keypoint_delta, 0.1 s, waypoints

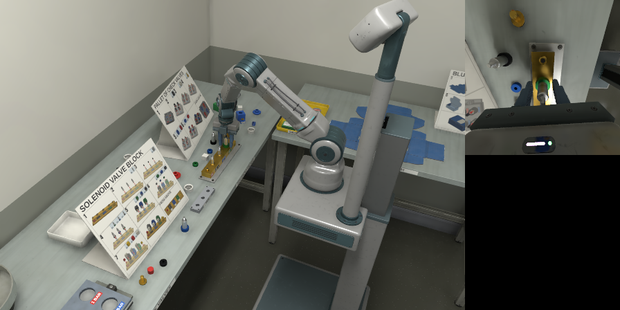R -16 1095 1550, 0 100 0, 95 0 -31, 40. Base. Camera 1148, 1 60 80, 100 -1 0

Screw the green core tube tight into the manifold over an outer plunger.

R501499501498500467501500531 B500500500
